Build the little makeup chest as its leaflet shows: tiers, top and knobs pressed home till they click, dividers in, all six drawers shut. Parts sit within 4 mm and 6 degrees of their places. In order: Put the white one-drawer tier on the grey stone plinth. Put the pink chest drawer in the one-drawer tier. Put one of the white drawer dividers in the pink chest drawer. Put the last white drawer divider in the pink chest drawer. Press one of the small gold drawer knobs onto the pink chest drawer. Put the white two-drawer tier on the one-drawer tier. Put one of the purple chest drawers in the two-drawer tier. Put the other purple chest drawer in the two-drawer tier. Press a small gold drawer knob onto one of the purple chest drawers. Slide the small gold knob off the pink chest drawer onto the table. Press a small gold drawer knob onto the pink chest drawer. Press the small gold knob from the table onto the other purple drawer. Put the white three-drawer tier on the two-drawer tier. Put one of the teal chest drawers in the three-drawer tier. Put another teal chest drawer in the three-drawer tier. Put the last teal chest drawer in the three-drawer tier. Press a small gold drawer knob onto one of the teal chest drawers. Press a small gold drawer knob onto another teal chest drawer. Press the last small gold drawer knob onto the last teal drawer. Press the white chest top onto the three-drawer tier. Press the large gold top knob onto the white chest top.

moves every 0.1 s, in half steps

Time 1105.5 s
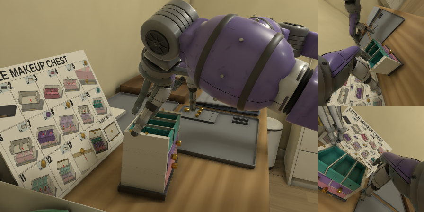C519 R515561449480597515405477520071t516488623i515605624m506544574r490540566e600521492 L499558399466594507479500402096t515512623i522394624m505394625r488424622e571530345

Lr500476500
Lr500487498
R501502504t500502501i500498501 Lt500496501i500507501m499503500r500499499
R510506521496500499500t500508501i500492501 Lt500490501i500512501m499508500r500507499
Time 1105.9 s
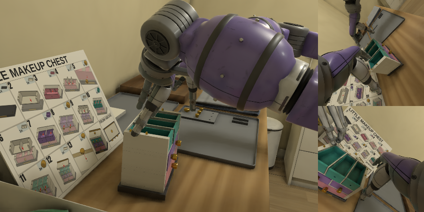C519 R515562449480597515405477520071t515488623i515605624m506544574r490540566e600521492 L499558399466594507479500402096t515511623i521396625m504395625r488396622e571530345

R517512543490500498500t500512501i500489501 Lt500486501i500514501m500512500r500510499
R525516569484500498500t500513501i500488501 Lt500487500i500512500m500512500r500511500
R531520587480500497500i500487500e551518590 L500500502t500488500i500512500m500512500r500512500
R537524597478500497500i500487500 L500500510499500498500t500487500i500511500m500512500r500512500
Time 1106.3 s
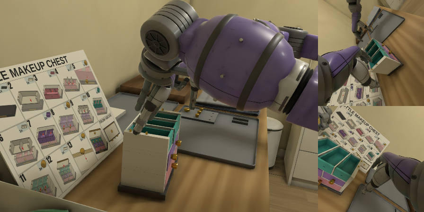C519 R520565461481598505404480522048t516503626i515590626m506544574r490540566e608525507 L499558399466594507479500402069t515495624i521414625m504409625r488411622e571530345

R537524597478500497500t500503498i500489500 L502502519499500496500t500486500i500512500m500512500r500512500
R535524596476500497500t500508499i500488500e570520578 L503502531498500491500t500488500i500512500m500512500r500512500
R532522594478500497500t500510500i500488500 L504502538498500489500t500490500i500512500m500512500r500512500
R532522594478500497500t500511500i500493500 L505502540498500489500t500491500i500505500m500512500r500510500
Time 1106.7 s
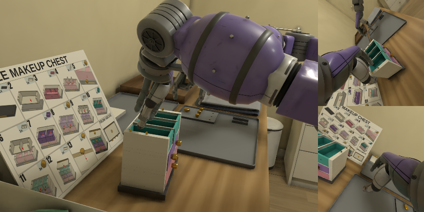C519 R528570481483598489404486525033t516510624i515574625m506544574r490540566e623529523 L500559405472596506479500402038t515480624i521429626m504425625r488427622e570529351

R532522592478500497500t500511500i500495500 L506504538498500489500t500496500i500505500m500505500r500505500
R530526591478502497500t499510500 L506506536498500489500t500497500m500505500r500503500
R528526584480500497500t500499500e556510533 L504508534498500491500t500498499m500501499
R527526580482500496500t500508498i501487497m500500499r500500499 L503510531498500491500t501486496i499508497m500506498e496492536
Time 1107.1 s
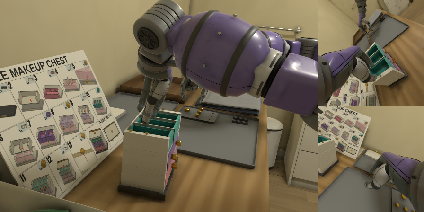C519 R535575499484595474404492527021t515521625i515570626m506544574r490540566e636533532 L501560413479598505479500402027t515474624i521433626m504432625r488433622e568528359

R525526578484500496500t500502500i500499500m500500501r501500500 L503512530498500491500t500499500i500502500m500501500
R523528571484500498500t500504500m500500501r500500501 L504510528497500493500t501490498i500506499m500503500
R521534569484500498500t500507499i500496499m500500499r500500499 L505516524497500493500t499505502i500496501m500499501
R520532566486502499500t501520495i502481494m500500497r500500497 L501516521499500496500
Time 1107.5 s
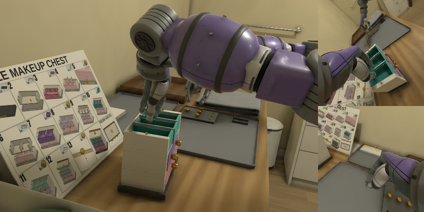C519 R539580513486592464404496528016t515524624i516567625m506544575r490540566e645536536 L502563418484599503479500402015t516467623i521439625m504435625r488433622e567527367

R519532562486502499500t499500500i499503500m500499500r499500500 L502516519499500496500
R517532559486500497500i499510502m500500501r500500501 L502512517499500496500m500499500
R517532559488500497500t499489503m500500502r500500502 L502508511
R515532559488500499500 L501502506500500498500t500501500
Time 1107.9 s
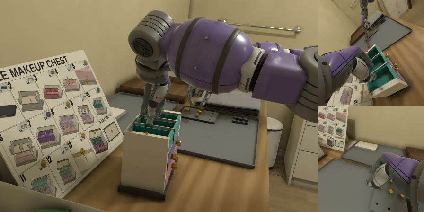C519 R544588527487588453404501528014t514527624i515567625m506543574r490540566e648540536 L503566422487599502479500402023t515472624i521434625m504434625r488433622e567527371

R514532557488500499500
R512528546490500498500
R507518530494500499500
R503508515
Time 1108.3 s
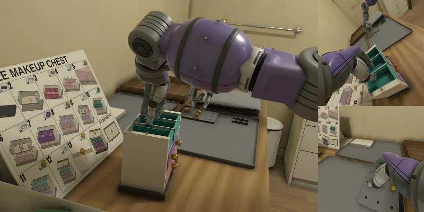C519 R546593537488584447404504528016t515525625i515568625m506543575r490540566e646544535 L503566422488599502479500402024t515473624i521434625m504434625r488433622e567527372

hold
hold
hold
hold
R500508500 L500504500
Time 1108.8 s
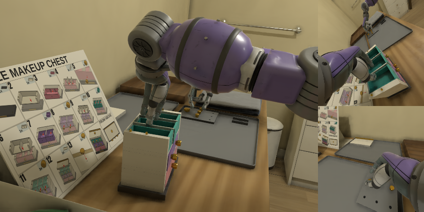C519 R546593538488584447404504528016t515525625i515568625m506543575r490540566e646544535 L503566422488599503479500402024t515473624i521434625m504434625r488433622e567527372

R500518500 L500510500
R500526500498502500500 L498514500
R500526498 L498516500
R500522498 L500518500
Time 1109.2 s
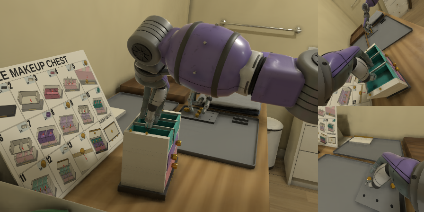C519 R547598537488584446404504529016t515525625i515568625m506543575r490540566e646547534 L503568422488599503479500402024t515473624i521434625m504434625r488433622e567528372

R500514500 L502520500
R500508500 L502518500
R500506500 L500516500
L498514500
